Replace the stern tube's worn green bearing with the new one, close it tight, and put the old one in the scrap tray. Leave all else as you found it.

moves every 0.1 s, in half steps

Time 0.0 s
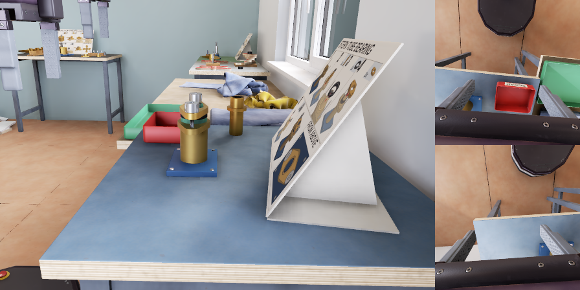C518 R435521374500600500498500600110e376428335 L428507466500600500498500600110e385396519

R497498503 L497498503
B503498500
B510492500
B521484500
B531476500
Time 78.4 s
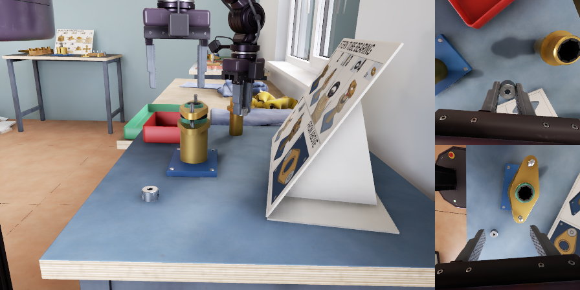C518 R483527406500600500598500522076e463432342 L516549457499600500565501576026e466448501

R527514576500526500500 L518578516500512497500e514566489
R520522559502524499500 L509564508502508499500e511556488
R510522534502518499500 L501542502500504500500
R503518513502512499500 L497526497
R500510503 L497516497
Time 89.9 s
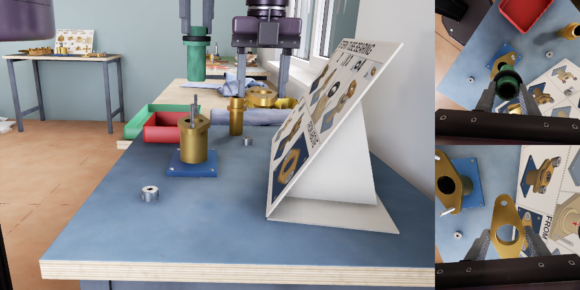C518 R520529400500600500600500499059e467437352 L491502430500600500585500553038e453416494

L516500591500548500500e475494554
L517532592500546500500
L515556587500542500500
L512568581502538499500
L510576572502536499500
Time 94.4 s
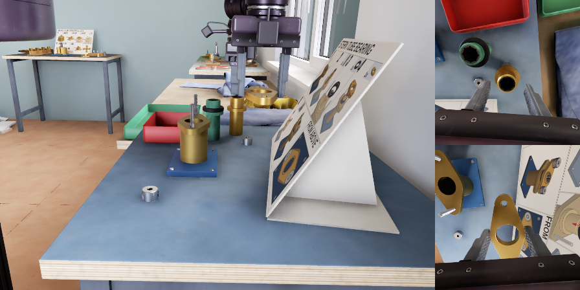C518 R520529401500600500600500499059e467437352 L515541482500600500526500596058e455449521

L496496495
hold
hold
hold
L497508500
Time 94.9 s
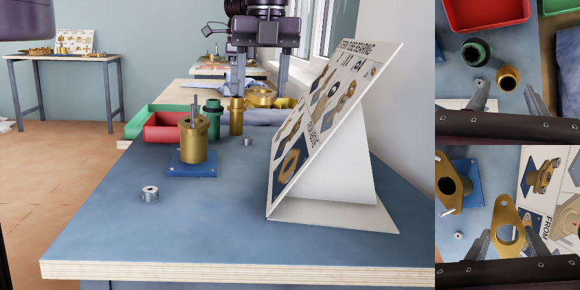C518 R520529401500600500600500499059e467437352 L515541482500600500526500596058e455448521

L497520500
L497528500
L497532500
L496526498
L496518498
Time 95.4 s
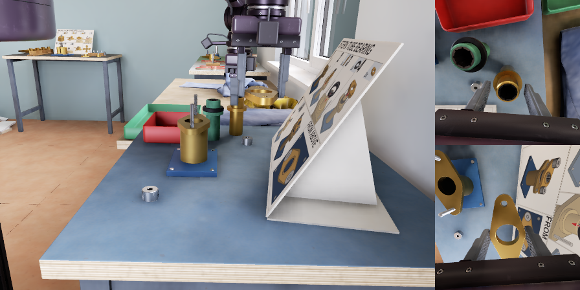C518 R520529401500600500600500499059e467437352 L515549482500600500526500596058e456452521

L496508498
hold
hold
L499498498500500500460
L499498498500500500460
L497498500500500500460
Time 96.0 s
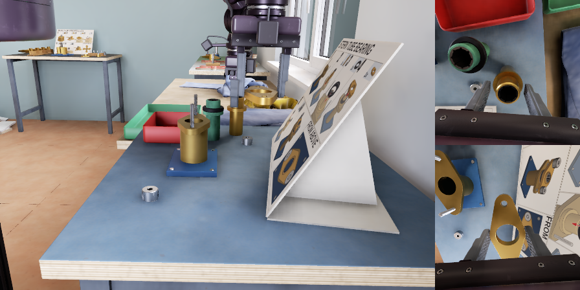C518 R520529401500600500600500499059e467437352 L515549482500600500526500596058e457453521

hold
hold
L497498497500500500460
L497498497500500500463
hold
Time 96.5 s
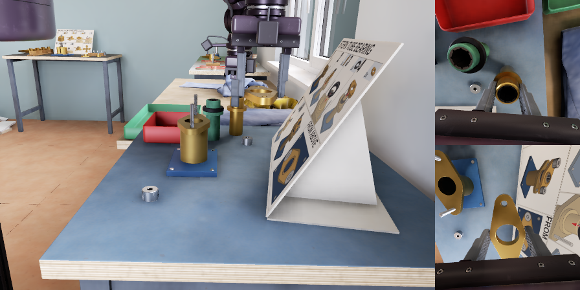C518 R520529401500600500600500499059e467437352 L515549482500600500526500596037e457453521

hold
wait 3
L496484498
L496466498
L496434495
L495406491502502499500e492448494
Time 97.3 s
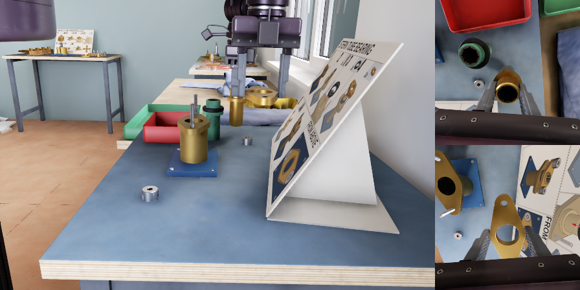C518 R520529401499600500600501499059e467437351 L514540481500600500527500596037e456450522

L493394485502506499500e492424481
L489392478500510500500e488418473
L485396466500512500500e487422469
L480402457500512500500e488432466
L474410444500514500500e488436461
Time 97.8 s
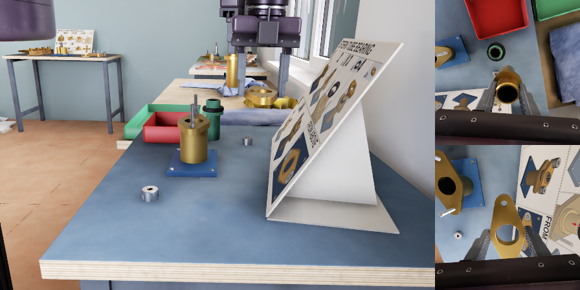C518 R520529401499600500600500499059e467437351 L511513473500600500536500593037e451429516

L469422432500516500500e491444455
L464440418502516499500e493448448
L459458409502518499500e499460449
L458476405500518500500e509478451
L458490402498518501500e517492452
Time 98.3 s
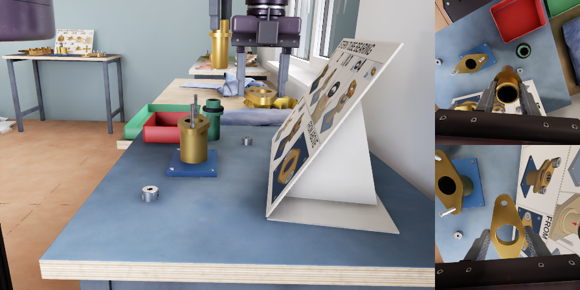C518 R520529400500600500600500499059e467437352 L502501452500600500550499587037e449417505

L456506404500518500500e523500450
L456518406500518500500e525504446
L457528411500520500500e527510444
L464536418500522500500e527514444
L471542441497520500500e524518457
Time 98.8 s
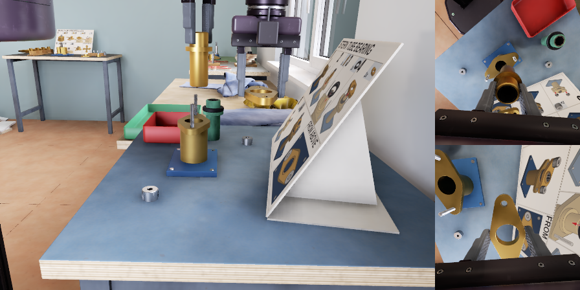C518 R520529400500600500600500499059e467437352 L490509425500600501567499574037e455418490

L481546464497516500500e524524472
L491552486500510500500e527536485
L496554498e525538492
L497542503e517528496
L497524503e510516497
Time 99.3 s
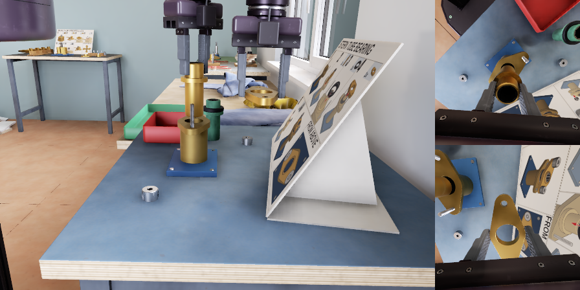C518 R520529400499600500600501499059e467437352 L489523422500600500571500570037e461426487

L496508501e506508498
L496500501e503504497
Le500502497
hold
hold
L497498503
